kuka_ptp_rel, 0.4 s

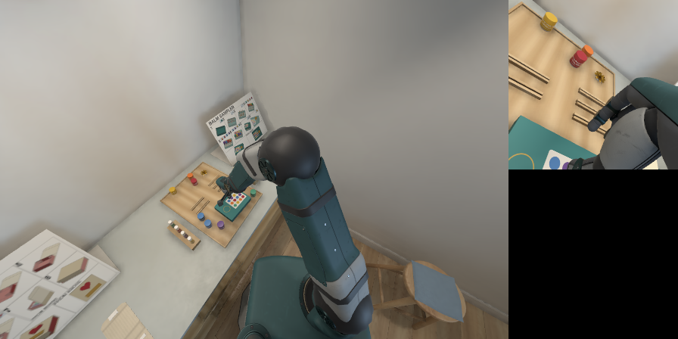R joints -46 34 119 -11 -4, 418 390 104, 4 -2 -100, 65 76 1, 25, tips 15 19 125, 15 75 126, 6 43 74. Torso joints 689. Base. Head 9 51. Camera 15 185 815, 62 10 -78, 16 -99 0

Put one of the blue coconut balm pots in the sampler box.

PTP_REL {A1 -10.38, A2 -1.75, A3 4.09, A4 -2.50, A5 -4.27}
